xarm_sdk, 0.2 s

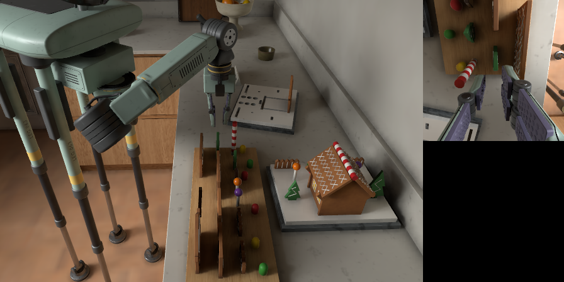R 554 80 156, 1 0 -100, -85 -52 -1, 21. Base. Camera 978 -648 682, -43 69 -59, 85 53 0
arm.set_servo_cartesian([553.6, 79.7, 156.3, -179.5, -0.2, -58.5])
arm.set_gripper_position(151)
base.move(0.0, 0.0, 0.0)

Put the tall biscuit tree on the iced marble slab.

arm.set_servo_cartesian([552.3, 71.5, 140.9, -180.0, -0.2, -58.4])
base.move(0.1, 0.2, 0.0)
